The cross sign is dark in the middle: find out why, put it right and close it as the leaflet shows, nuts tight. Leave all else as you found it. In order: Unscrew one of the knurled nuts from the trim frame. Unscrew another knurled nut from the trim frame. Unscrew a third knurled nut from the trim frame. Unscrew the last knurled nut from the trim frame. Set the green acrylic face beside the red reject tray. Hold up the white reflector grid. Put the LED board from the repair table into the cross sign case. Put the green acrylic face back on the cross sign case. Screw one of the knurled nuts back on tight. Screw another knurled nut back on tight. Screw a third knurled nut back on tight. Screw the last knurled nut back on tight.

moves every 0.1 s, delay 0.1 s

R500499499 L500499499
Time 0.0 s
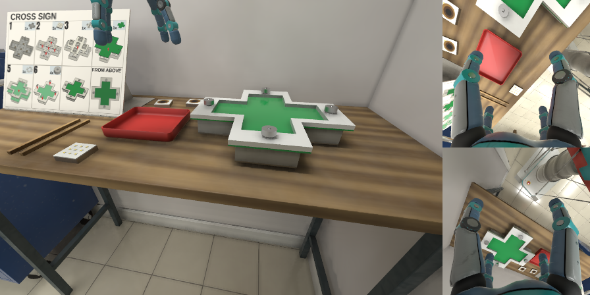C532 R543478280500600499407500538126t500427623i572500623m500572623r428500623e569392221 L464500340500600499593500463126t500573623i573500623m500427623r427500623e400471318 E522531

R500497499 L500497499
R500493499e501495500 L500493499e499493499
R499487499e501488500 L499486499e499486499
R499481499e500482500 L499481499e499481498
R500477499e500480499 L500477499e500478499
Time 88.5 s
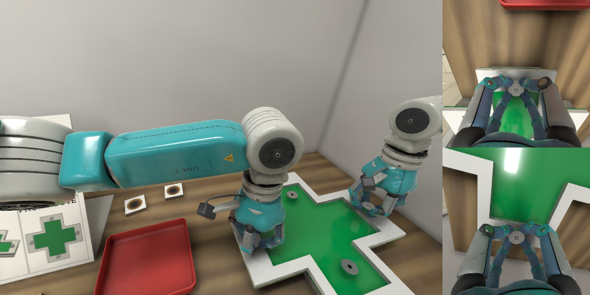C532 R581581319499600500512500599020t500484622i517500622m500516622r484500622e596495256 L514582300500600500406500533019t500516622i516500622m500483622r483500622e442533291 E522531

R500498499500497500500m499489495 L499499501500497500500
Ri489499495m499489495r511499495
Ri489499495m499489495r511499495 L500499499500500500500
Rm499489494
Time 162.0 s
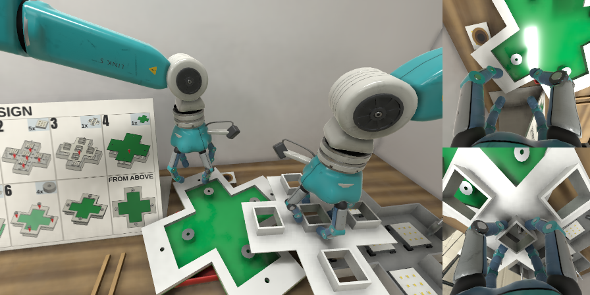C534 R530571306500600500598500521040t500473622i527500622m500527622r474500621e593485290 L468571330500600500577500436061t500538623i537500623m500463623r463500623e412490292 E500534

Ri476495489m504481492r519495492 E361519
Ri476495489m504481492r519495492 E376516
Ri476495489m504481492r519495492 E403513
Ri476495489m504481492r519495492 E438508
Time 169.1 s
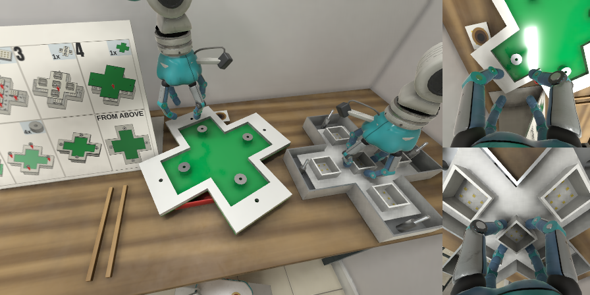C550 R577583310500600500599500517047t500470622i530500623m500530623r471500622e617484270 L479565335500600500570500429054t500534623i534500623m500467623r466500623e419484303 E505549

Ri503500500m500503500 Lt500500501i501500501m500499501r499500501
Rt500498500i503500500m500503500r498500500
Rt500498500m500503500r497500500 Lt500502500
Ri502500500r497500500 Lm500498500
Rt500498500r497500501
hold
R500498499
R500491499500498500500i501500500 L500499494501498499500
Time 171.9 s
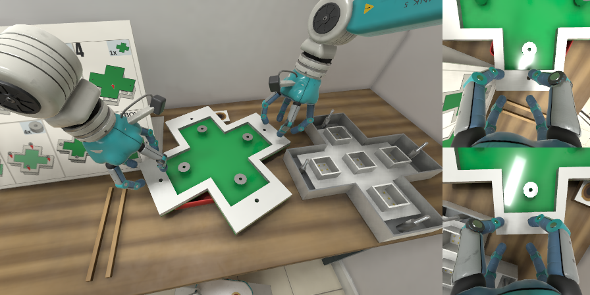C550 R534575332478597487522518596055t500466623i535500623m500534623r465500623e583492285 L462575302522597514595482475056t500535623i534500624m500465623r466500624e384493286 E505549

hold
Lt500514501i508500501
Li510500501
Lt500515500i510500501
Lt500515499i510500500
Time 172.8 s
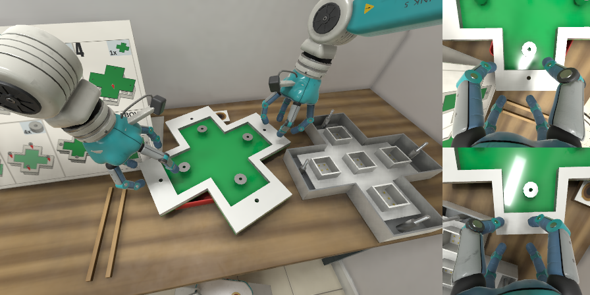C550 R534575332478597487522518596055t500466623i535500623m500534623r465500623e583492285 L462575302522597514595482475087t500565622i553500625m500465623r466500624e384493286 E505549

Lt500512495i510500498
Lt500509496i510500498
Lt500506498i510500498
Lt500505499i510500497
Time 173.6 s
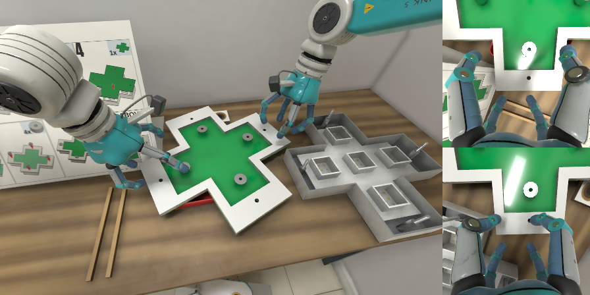C550 R534575332478597487522518596067t500454623i542500623m500534623r465500623e583492285 L462575302522597514595482475107t500586614i576500619m500465623r466500624e384493286 E505549

Rt500484498i510500500 Lt500505497i509500495
Rt500485496i510500499 Lt500504498i509500495
Rt500485496i510500499 Lt500504498i508500495
Rt500488496i510500498 Lt500504497
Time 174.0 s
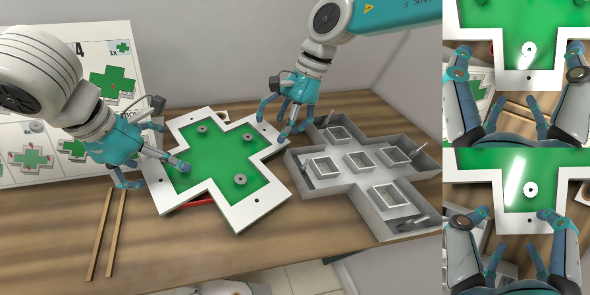C550 R534575332478597487522518596086t500435620i553500623m500534623r465500623e583492285 L462575302522597514595482475114t500592611i587500614m500465623r466500624e384493286 E505549

Rt500492498i510500498 Lt500505496i505500497
Rt500494499i510500498 Lt500505496
Rt500495499i510500497 Lt500504496i503500498
Rt500495499i510500497 Lt500503497i503500498
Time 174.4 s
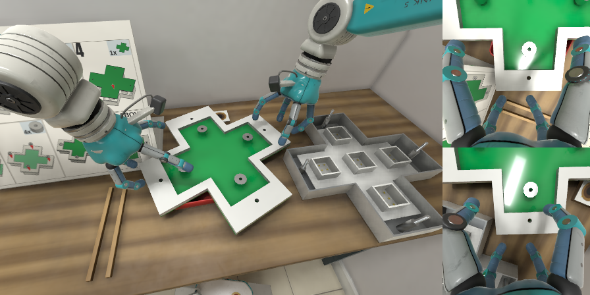C550 R534575332478597487522518596098t500423617i565500621m500534623r465500623e583492285 L462575302522597514595482475120t500599606i593500610m500465623r466500624e384493286 E505549

Rt500495498i510500496 Li503500498
R500500499500499500500t500495498i510500496 L500500499t500499500i503500498
R499505499t500495498i509500496 L499505498t500499500i503500498
R498511499 L498511497i502500498
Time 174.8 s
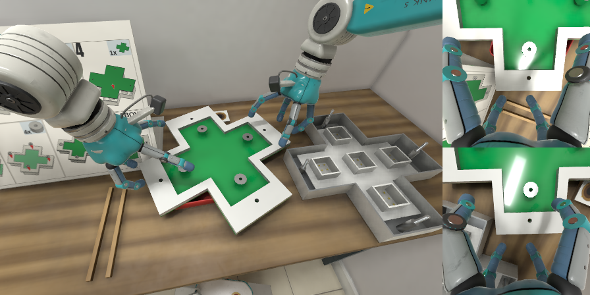C550 R534575332478597487521518596104t500417615i577500617m500534623r465500623e582493285 L462575302522597514595482475121t500599605i596500608m500465623r466500624e384494286 E505549

R497515499500499500500t500496498i505500498 L497515496t500499501
R497517499t500496498i504500499 L497517496
R498516499t500496498i503500499 L498517497
R499513498t500496498i503500499 L500514499
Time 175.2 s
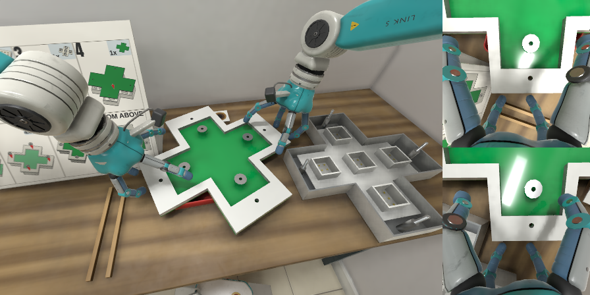C550 R533582332478596486520519596108t500412613i583500615m500534623r465500623e577497284 L461582300522597513595482475119t500598606i597500607m500465623r466500624e385498284 E505549

R498508497t500496498i503500499 L501509500
R496504497t500496498i503500499 L503505501
R494501496t500496497i503500498 L505501502
R494499496t500496497i503500498 L506499503
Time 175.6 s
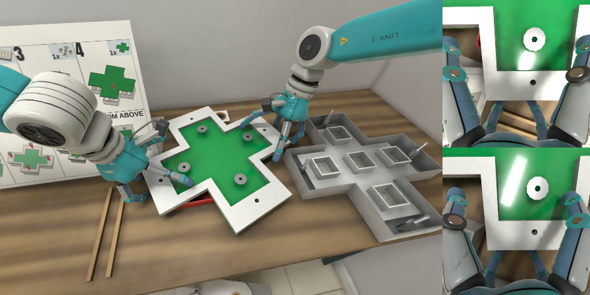C550 R532586331478596486520518596114t500407610i587500613m500534623r465500623e575499283 L461587301522597513595482475119t500598606i597500608m500465623r466500624e387500284 E505549

R495497496t500496496 L506497504
R495495496t500496496 L506496503
R497492497i503500498 L504493501e503495505
R499490499t500499499 L501490500
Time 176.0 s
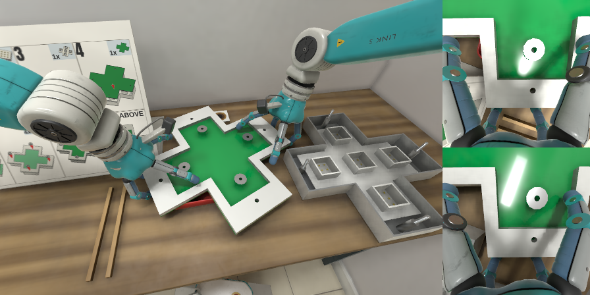C550 R530585330478597486520518596119t500402606i587500613m500534623r465500623e576498283 L464586302522597514595482475119t500598606i597500608m500465623r466500624e388500285 E505549

R499488499 L501488500
R498487498i503500498 L501488500m500501500
R497487497 L502487500
R496487497 L504487501r501500499
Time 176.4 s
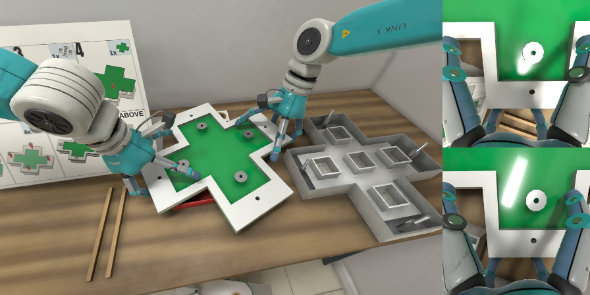C550 R530581329478597486521518596120t500401605i589500612m500535623r464500623e579496284 L464582303522597514595482475121t500598606i597500608m500464624r464500624e388497286 E505549

R496486498i503500498r502501500 L504486502m499503499r502499499
R495485498m499498500 L504484501m499503499r503499499
R495481498 L503481500
R496478497 L503478500
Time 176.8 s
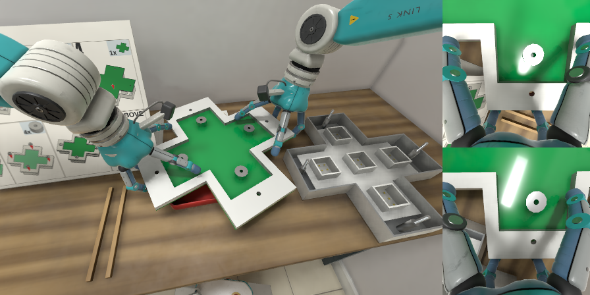C550 R529576329478597486521518596121t500401605i590500612m500536623r463500623e582492285 L465577303521597513595482475121t500598606i597500608m500463623r464500623e387495287 E505549

R496476497500499500500 L503475500
R496477498 L503475501
R496479498 L503478500
R496483498 L503482500
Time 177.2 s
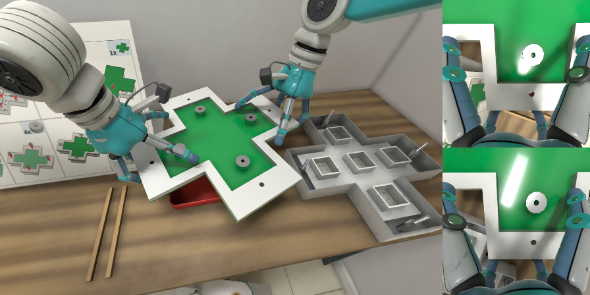C550 R529568329479597486521518596121t500401605i590500612m500536623r463500624e585487286 L465568303521597513595482475122t500598606i597500608m500463623r464500623e385490288 E505549

R496490497 L503489500
hold
hold
R496497498
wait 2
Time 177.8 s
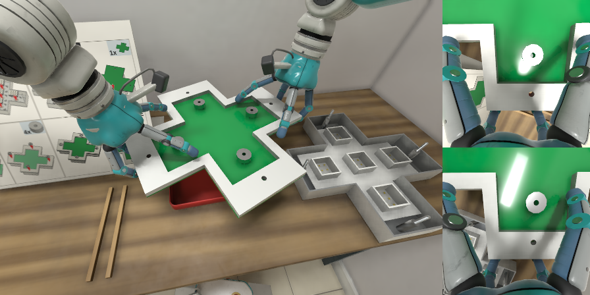C550 R529565329479597486521518596122t500401605i590500612m500536623r463500624e585486286 L465565303521597513595482475122t500598606i597500608m500463623r464500623e385489289 E505549

R503497498 L509496502
R510497499501501500500 L516496504500501499500
R517497499 L522496506500502499500
R521498499500502501500 L526496507500502500500
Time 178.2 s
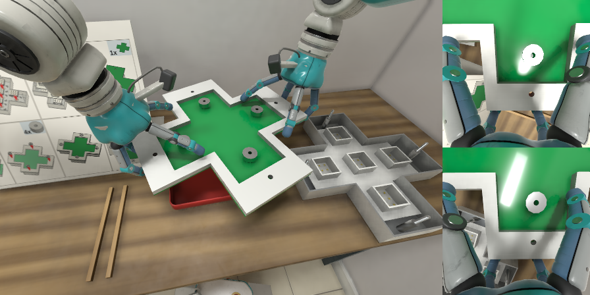C550 R534564329479597487522518596122t500401605i590500612m500536623r463500624e589485285 L469565304522597513595482474122t500598606i597500608m500463623r464500623e389490291 E505549

R526497500500502501500 L531496508501502500500
R531497501500502500500 L535496509501503499500e532503514
R536497501500503500500 L539496511500504499500e537501515
R539497501500503501500 L542496512500504500500
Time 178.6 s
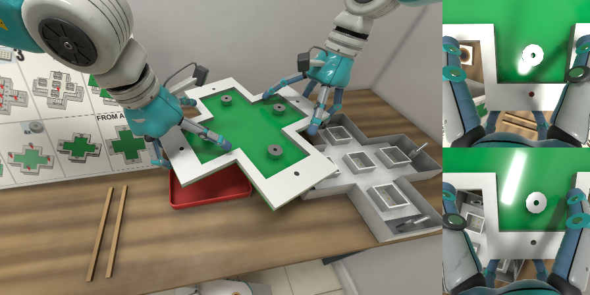C550 R548564330478597488526518595122t500401605i590500612m500536623r463500624e598484282 L482565308522597512594482470122t500598606i597500608m500463623r464500623e401491296 E505549

R541497501500503501500 L544496512500503500500
R541498501500503500500 L544496511501503499500
R539497501500503500500 L543496511501504499500
R537497501500503500500 L541496511500504499500
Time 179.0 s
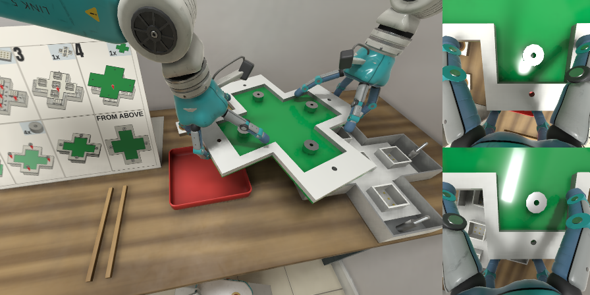C550 R567564332477597489531518593122t500401605i590500612m500536623r463500624e607483277 L500565313523597511592482465122t500598606i597500608m500463623r464500623e418493300 E505549

R534497501500503500500 L538496509500503499500
R530498500500502500500 L534496508500503499500
R524498500501502500500 L529495507
R519497500 L524496505501502500500
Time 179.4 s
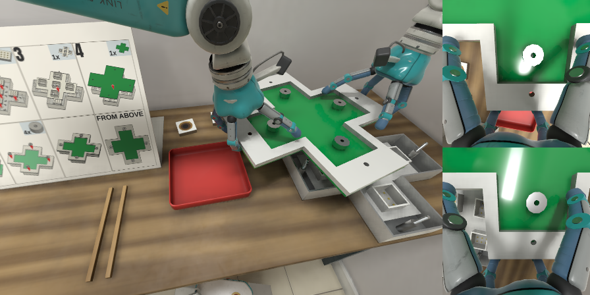C550 R581564332477597490535518592122t500401605i590500612m500537623r463500624e612483274 L513565317523597509590482461122t500598606i597500608m500463623r464500623e431493300 E505549

R514497500500501500500 L519496504
R510497500 L515496503500501499500
R504498499
hold
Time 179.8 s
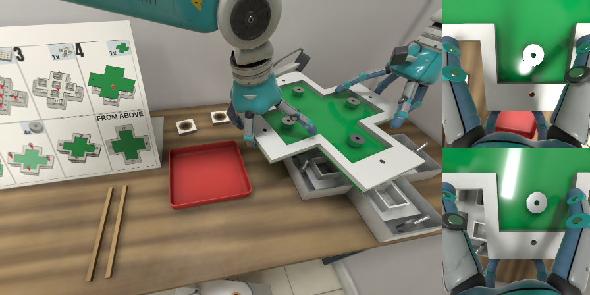C550 R586564333477597490536518591122t500401605i590500612m500537623r463500624e613483273 L518565318524597509590482460122t500598606i597500608m500463623r464500623e437493300 E505549

L503497499
hold
B500500499
B500500490
B500500473
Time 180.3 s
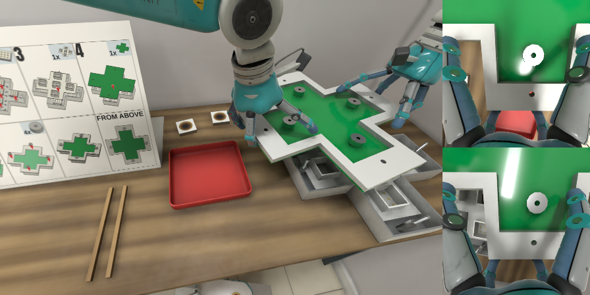C550 R586564333477597490536518591122t500401605i590500612m500537623r463500624e613483273 L519565318524597509590482460122t500598606i597500608m500463623r464500623e437493299 E505549

B500500455
R499498497 B500498445
L504497498 B500496442
R497498499 L503498500 B500494446
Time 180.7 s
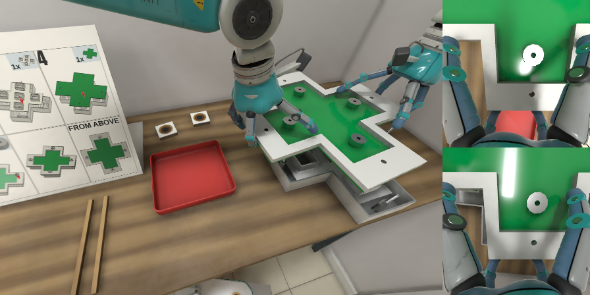C550 R587564333477597490536518591122t500401605i590500612m500537623r463500624e613483273 L519565318524597509590482460122t500598606i597500608m500463623r464500623e437493300 E505549

B500492458
B500490477
R495497499
R494497499 L500496498
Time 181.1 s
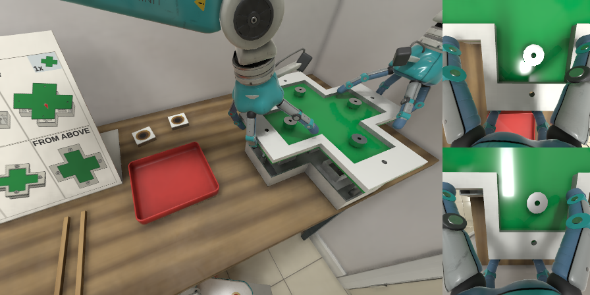C550 R587564333477597490536518591122t500401605i590500612m500537623r463500624e614483273 L519565318524597509590482460121t500598606i597500608m500463623r464500623e437493299 E505549

hold
hold
hold
hold
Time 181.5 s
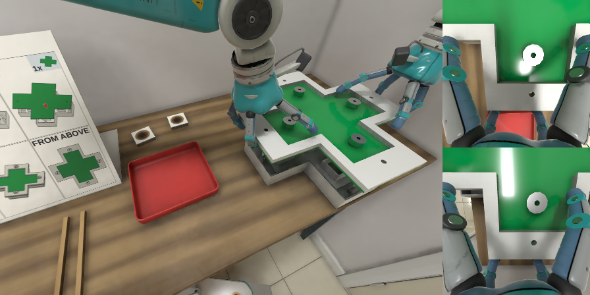C550 R586564333477597490536518591122t500401605i590500612m500537623r463500624e613483273 L518565318524597509590482460122t500598606i597500608m500463623r464500623e437493299 E505549

hold
hold
hold
R498502500 L504502500 B500500500
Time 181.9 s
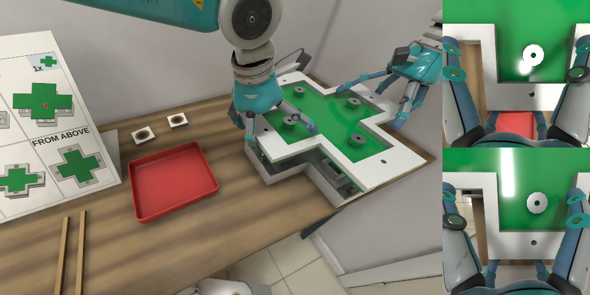C550 R586564333477597490536518591122t500401605i590500612m500537623r463500624e613483273 L518565318524597509590482460121t500598606i597500608m500463623r464500623e437493299 E505549

R499507501 L505507500
R500511500 L506509498501499500500
R499512502500498501500 L505511501
R499511502 L505510501500499500500
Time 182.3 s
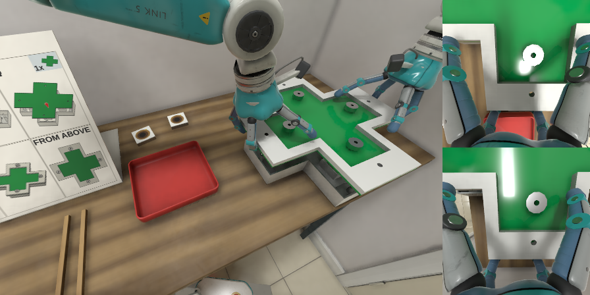C550 R587569334476597490535518592122t500401605i590500612m500537623r463500624e610487274 L520569319523597510590482461121t500598606i597500608m500463623r464500623e439495298 E505549

R498507501 L505506500
hold
L503498498
hold
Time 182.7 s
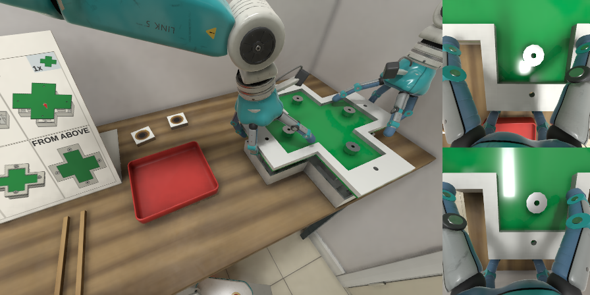C550 R588571335476597490535518592122t500401605i590500612m500537623r463500624e608488275 L520572319523597510590482461122t500598606i597500608m500463623r464500623e441497297 E505549

hold
R496498499 L502497499
hold
hold
